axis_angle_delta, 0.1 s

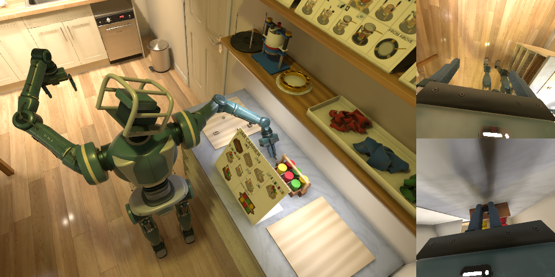R -77 -707 34, -69 -2 -72, 3 -100 0, 14. L 530 262 418, 0 0 -100, 0 -100 0, 110. Base. Camera -657 35 1274, 55 -28 -79, -44 -90 1

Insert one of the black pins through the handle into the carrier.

right position: -1.1 -0.1 -0.4; rotation: -0.01 0.99 -0.16 1.1; gripper: 0.0
left position: 0.0 0.0 0.0
base: 0.0 0.0 0.0
